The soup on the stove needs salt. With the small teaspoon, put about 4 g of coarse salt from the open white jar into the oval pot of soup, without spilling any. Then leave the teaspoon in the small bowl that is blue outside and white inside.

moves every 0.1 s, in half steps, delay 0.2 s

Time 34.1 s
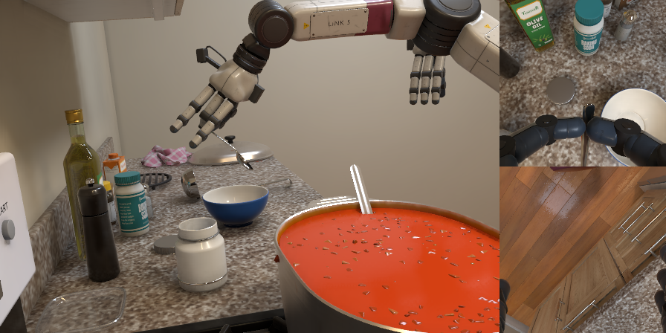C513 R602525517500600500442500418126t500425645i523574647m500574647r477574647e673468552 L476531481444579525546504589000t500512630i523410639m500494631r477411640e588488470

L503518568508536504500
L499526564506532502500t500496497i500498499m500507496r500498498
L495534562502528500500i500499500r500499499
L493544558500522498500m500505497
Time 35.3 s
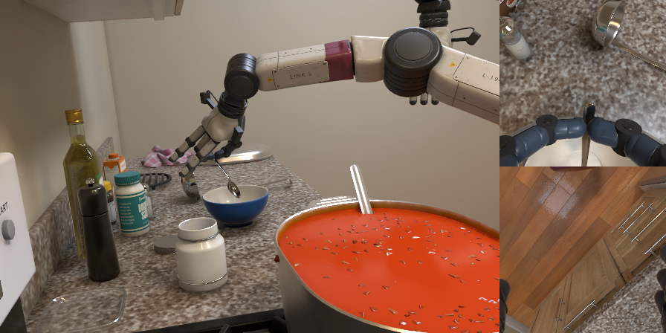C513 R602525517500600500442500418126t500425645i523574647m500574647r477574647e673468552 L474553516463579548580501560000t500513629i523408638m500495630r477411640e572507469

hold
hold
hold
hold
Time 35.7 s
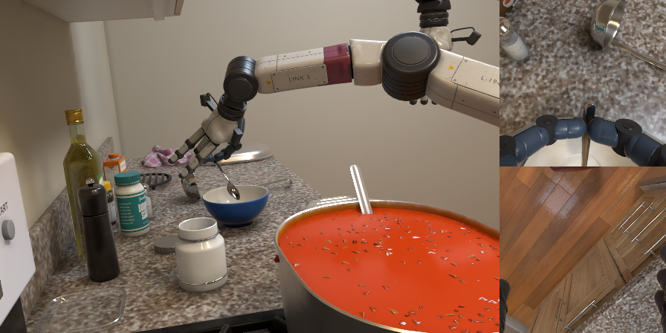C513 R602525517500600500442500418126t500425645i523574647m500574647r477574647e673468552 L473554516463580548580501560000t500513629i523407637m500495630r477411640e572507469

hold
hold
hold
hold
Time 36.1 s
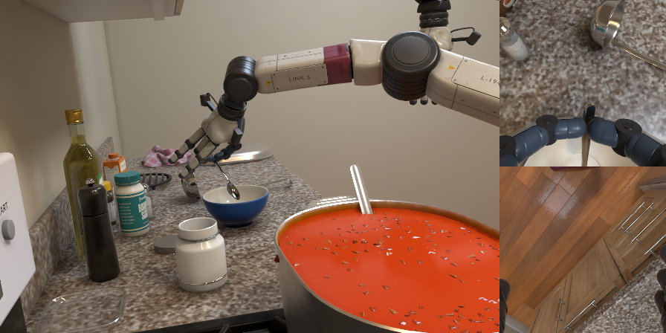C513 R602525517500600500442500418126t500425645i523574647m500574647r477574647e673468552 L473554516463580548580501560000t500513629i523407637m500495630r477411640e572507469

hold
hold
hold
hold
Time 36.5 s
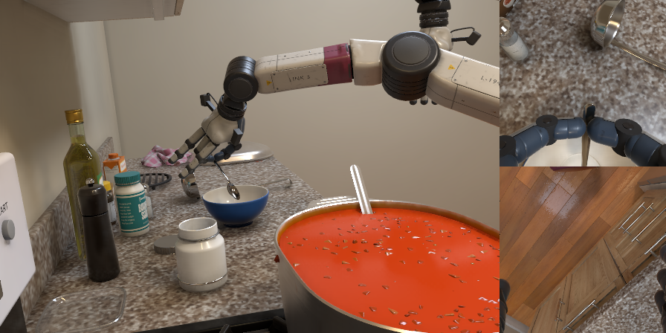C513 R602525517500600500442500418126t500425645i523574647m500574647r477574647e673468552 L473554516463580548580501560000t500513629i523407637m500495630r477411640e572507469

hold
hold
hold
L500510502498500498500
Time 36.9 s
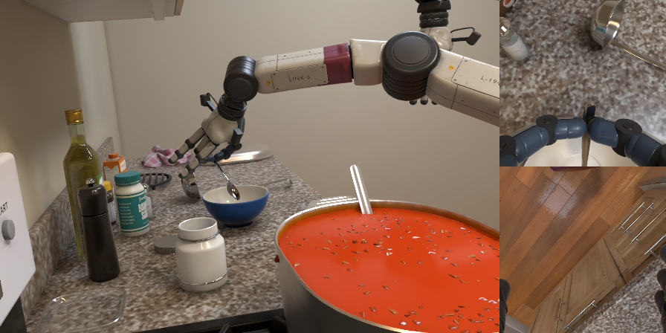C513 R602525517500600500442500418126t500425645i523574647m500574647r477574647e673468552 L473554516463580548580501560000t500513629i523407637m500495630r477411640e572507469

L498522504496500496500
L496534504496498496500
L494538506494498494500
L496538506494500494500
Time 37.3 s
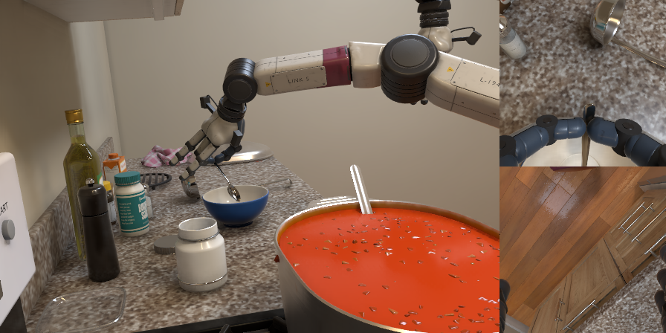C513 R602525517500600500442500418126t500425645i523574647m500574647r477574647e673468553 L473557517464581546580501560000t500513629i523407637m500495630r477411640e571510469

L496536504494500496500
L496528502496500498500
L498522504496500498500
L500516502
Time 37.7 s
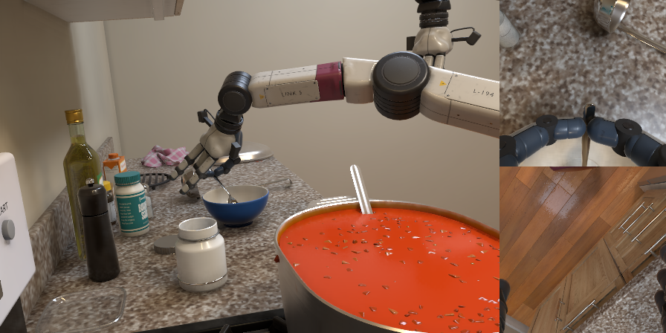C513 R602525517500600500442500418126t500425645i523574647m500574647r477574647e673468552 L472565518467584543579500561000t500513629i523407637m500495630r477411640e567518468

L500512502498500498500
L500504502
hold
hold
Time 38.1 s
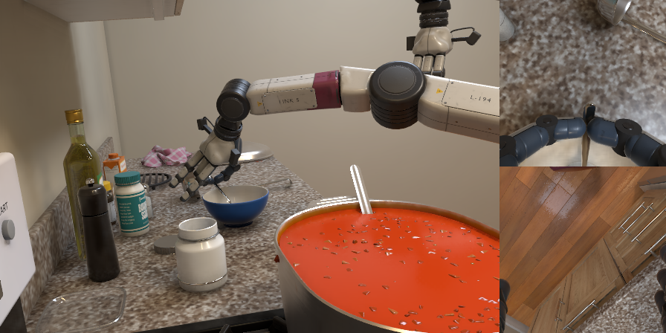C513 R602525517500600500442500418126t500425645i523574647m500574647r477574647e673468552 L472568518468585541580501561000t500513629i523407637m500495630r477411640e566521468

hold
hold
hold
hold
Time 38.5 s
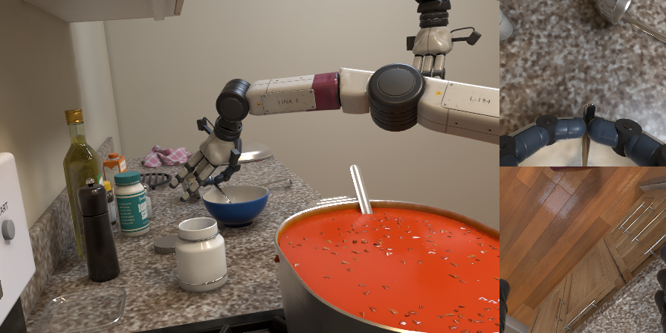C513 R602525517500600500442500418126t500425645i523574647m500574647r477574647e673468552 L472568518468585541580501561000t500513629i523407637m500495630r477411640e566521468

hold
hold
hold
hold
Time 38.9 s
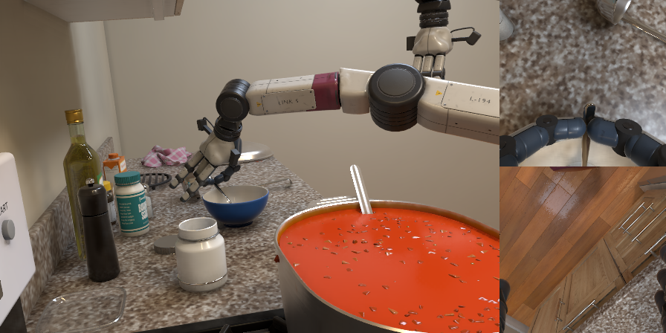C513 R602525517500600500442500418126t500425645i523574647m500574647r477574647e673468552 L472568518468585541580500561000t500513629i523407637m500495630r477411640e566521468

hold
hold
hold
hold
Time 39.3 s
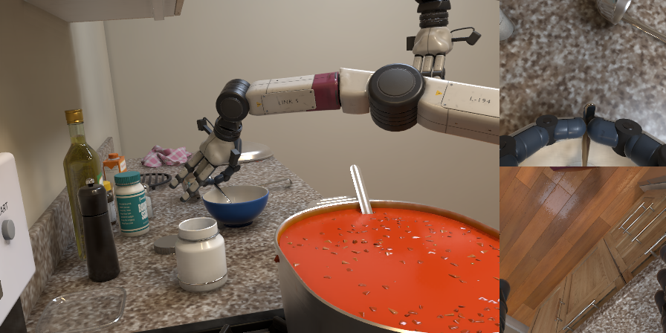C513 R602525517500600500442500418126t500425645i523574647m500574647r477574647e673468552 L472568518468585541580500561000t500513629i523407637m500495630r477411640e566521468

hold
hold
hold
hold
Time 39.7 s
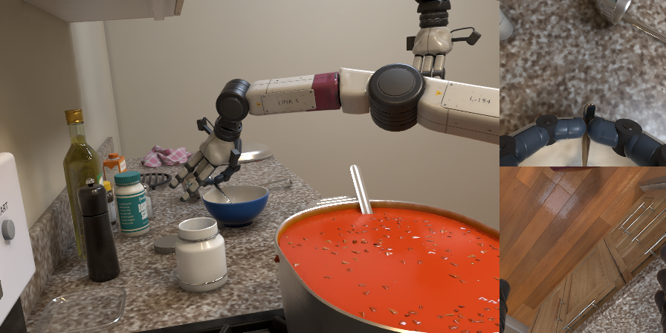C513 R602525517500600500442500418126t500425645i523574647m500574647r477574647e673468552 L472568518468585541580500561000t500513629i523407637m500495630r477411640e566521468

hold
hold
hold
hold
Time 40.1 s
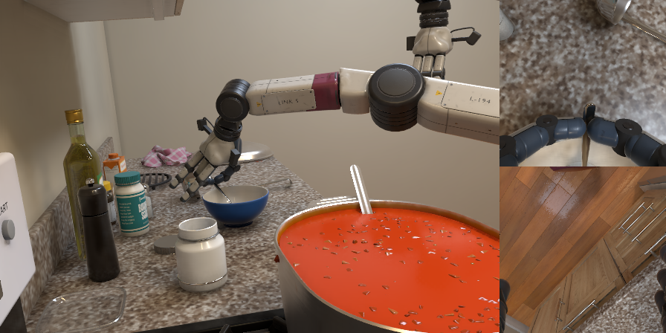C513 R602525517500600500442500418126t500425645i523574647m500574647r477574647e673468552 L472568518468585541580501561000t500513629i523407637m500495630r477411640e566521468

hold
hold
hold
hold
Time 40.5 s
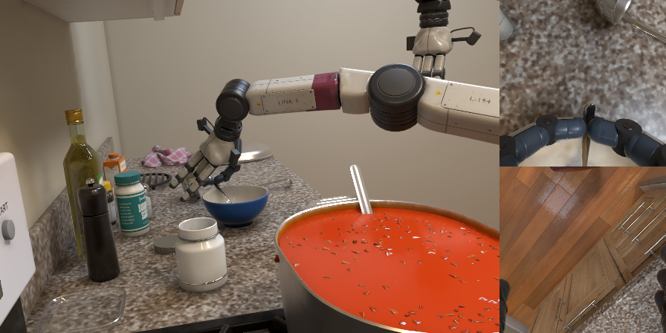C513 R602525517500600500442500418126t500425645i523574647m500574647r477574647e673468552 L472568518468585541580501561000t500513629i523407637m500495630r477411640e566521468

hold
hold
hold
hold
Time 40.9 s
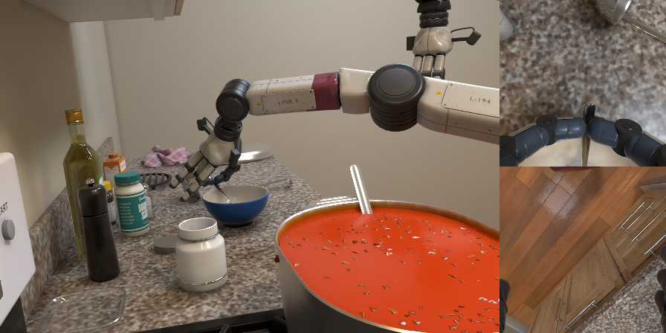C513 R602525517500600500442500418126t500425645i523574647m500574647r477574647e673468552 L472568518468585541580501561000t500513629i523407637m500495630r477411640e566521468

hold
hold
hold
hold
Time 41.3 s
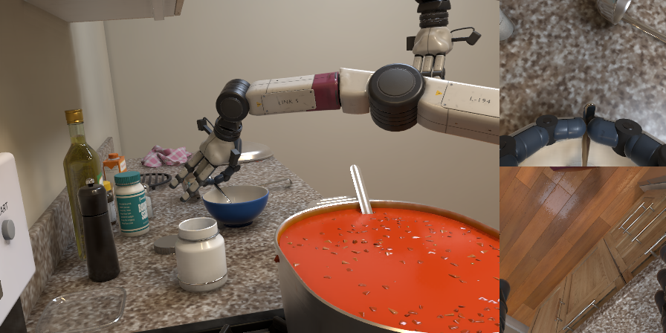C513 R602525517500600500442500418126t500425645i523574647m500574647r477574647e673468552 L472568518468585541580501561000t500513629i523407637m500495630r477411640e566521468

hold
hold
hold
hold
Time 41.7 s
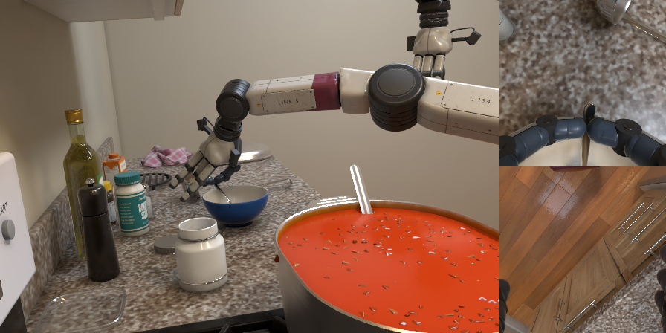C513 R602525517500600500442500418126t500425645i523574647m500574647r477574647e673468552 L472568518468585541580501561000t500513629i523407637m500495630r477411640e566521468

hold
hold
hold
hold
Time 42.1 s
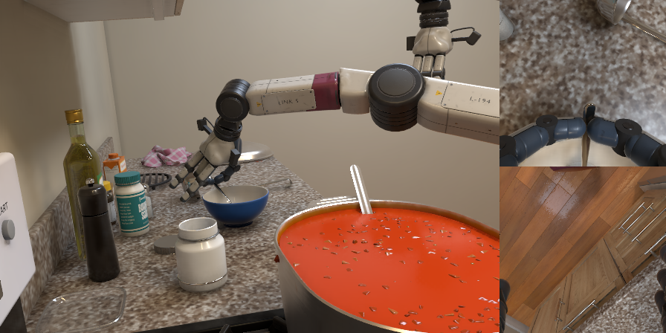C513 R602525517500600500442500418126t500425645i523574647m500574647r477574647e673468552 L472568518468585541580501561000t500513629i523407637m500495630r477411640e566521468

hold
Lt500497498i500499499m500504498
Lt500499499m500501499r500498499
Lt500501500i500499500m500499500r500499500
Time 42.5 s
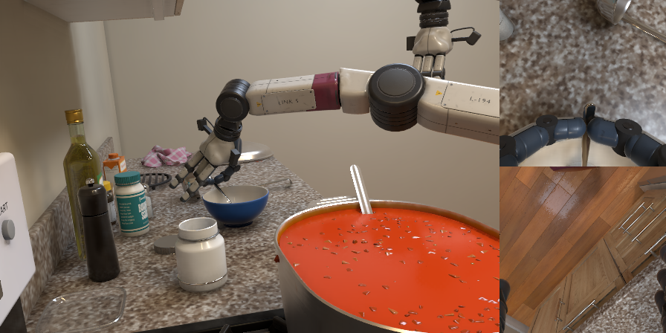C513 R602525517500600500442500418126t500425645i523574647m500574647r477574647e673468552 L472568518468585541580501561000t500513629i523407637m500495630r477411640e566521468

Lt500502500i500499499m500498500
Lt500504500m500496500
Lt500505500m500495500
Lt500511500i500495496m500487500r500493495
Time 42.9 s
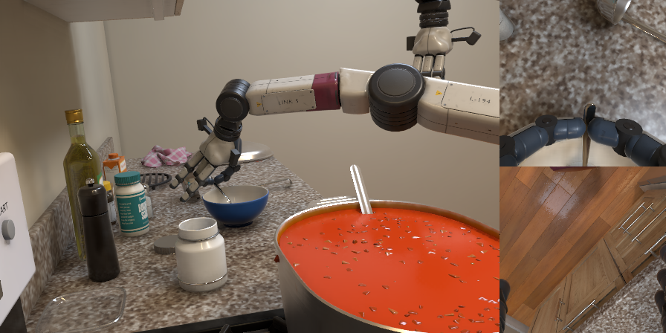C513 R602525517500600500442500418126t500425645i523574647m500574647r477574647e673468552 L472568518468585541580501561002t500514629i523408638m500494630r477411640e566521468

Lt500516500i500493494m500481500r500491493
Lt500512500i500492494r500493495
Li500494495r500496497
Li500496497r500496497
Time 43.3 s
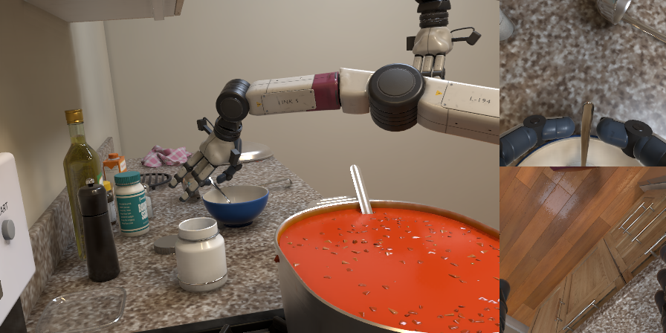C513 R602525517500600500442500418126t500425645i523574647m500574647r477574647e673468552 L472568518468585541580501561028t500525629i523403634m500479630r477407637e566521468

Lr500496496
Li500498498r500496496
Lr500496497
Lt500499500
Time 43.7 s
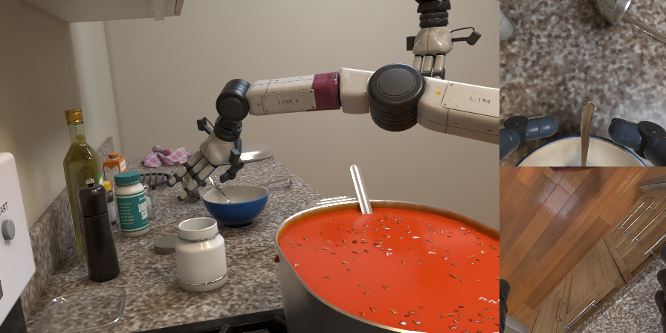C513 R602525517500600500442500418126t500425645i523574647m500574647r477574647e673468552 L472568518468585541580501561040t500530629i523399630m500473630r477404635e566521468

Li500498498
Li500497497r500496497
L502492496r500496496
L504482492
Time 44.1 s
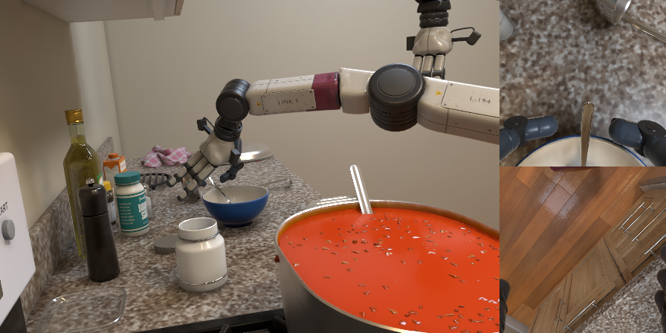C513 R602525517500600500442500418126t500425645i523574647m500574647r477574647e673468552 L472568518468585541580501561039t500530629i523400631m500473630r477401633e566521468

L508472490
L512466488
L516458482e524460512
L522448476
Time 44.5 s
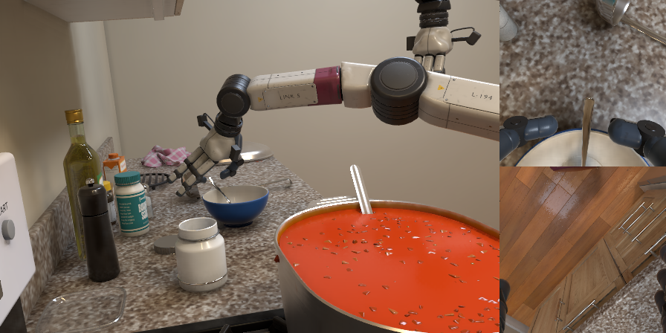C513 R602525517500600500442500418126t500425645i523574647m500574647r477574647e673468552 L473564516468585541580500561039t500529629i523400631m500473630r477398630e568515469

L527442473
L531440471
L531444471
L529448473
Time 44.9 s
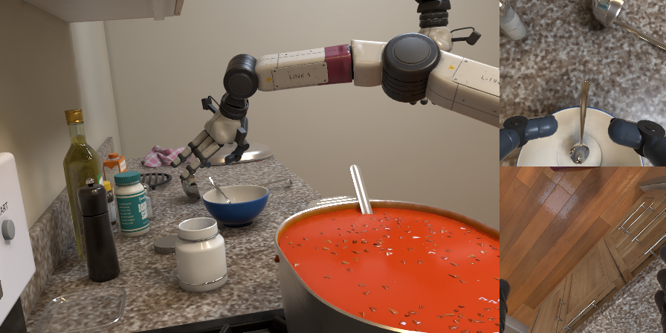C513 R602525517500600500442500418126t500425645i523574647m500574647r477574647e673468552 L478553511468585542580500561039t500529629i523400631m500473630r477398629e575503470

L524458476
L520466480
L512480488
L504492496
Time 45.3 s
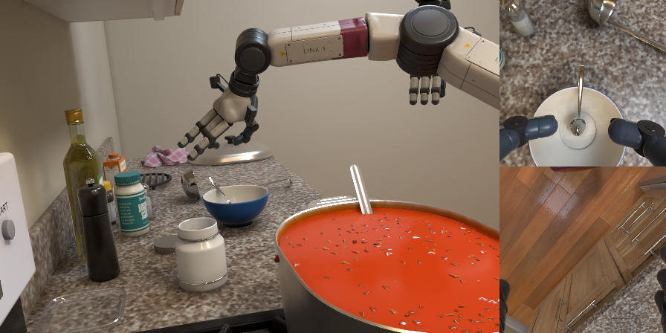C513 R602525517500600500442500418126t500425645i523574647m500574647r477574647e673468552 L484542506468585542580501561039t500529629i523400631m500473630r477398629e582494470

hold
hold
hold
hold
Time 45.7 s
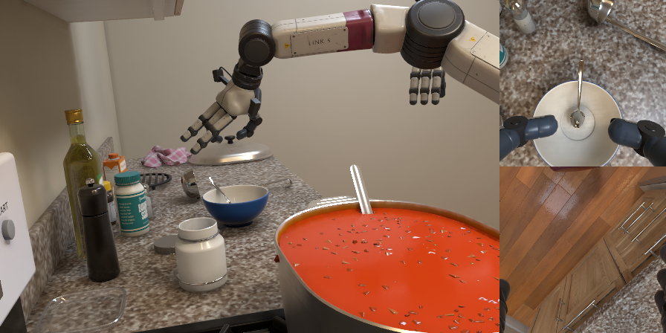C513 R602525517500600500442500418126t500425645i523574647m500574647r477574647e673468552 L485541505468585541580501561039t500529629i523400631m500473630r477398629e582494470

hold
hold
hold
hold
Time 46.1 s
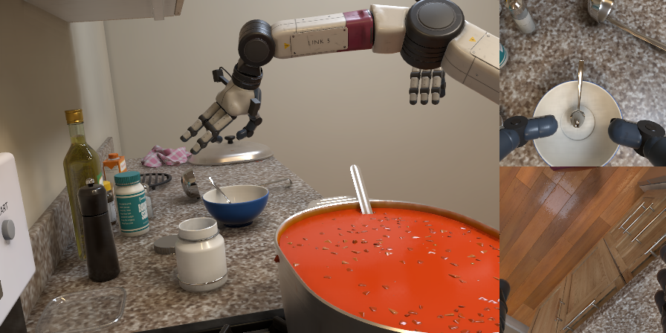C513 R602525517500600500442500418126t500425645i523574647m500574647r477574647e673468552 L485541505468585541580501561039t500529629i523400631m500473630r477398629e582494470

hold
hold
hold
hold
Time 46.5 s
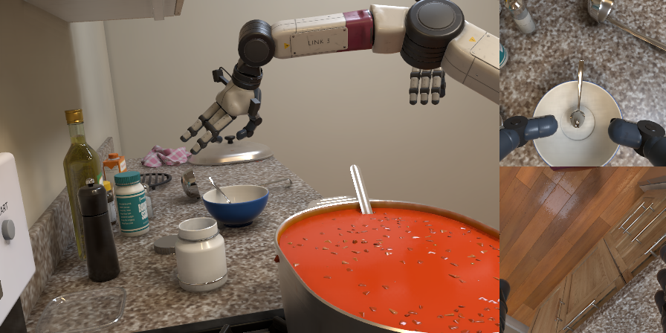C513 R602525517500600500442500418126t500425645i523574647m500574647r477574647e673468552 L485541505468585541580500561039t500529629i523400631m500473630r477398629e582494470

hold
hold
hold
hold
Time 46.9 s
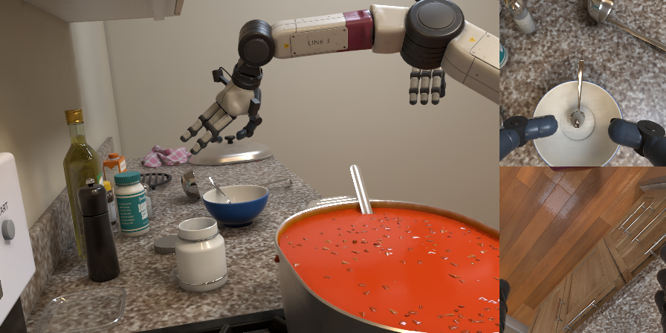C513 R602525517500600500442500418126t500425645i523574647m500574647r477574647e673468552 L485541505468585541580500561039t500529629i523400631m500473630r477398629e582494470

hold
hold
hold
hold
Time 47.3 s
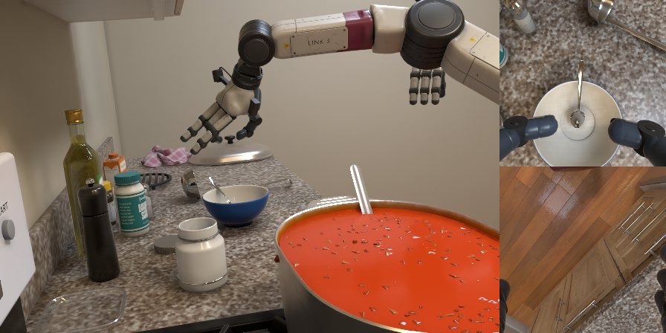C513 R602525517500600500442500418126t500425645i523574647m500574647r477574647e673468552 L485541505468585541580500561039t500529629i523400631m500473630r477398629e582494470

done
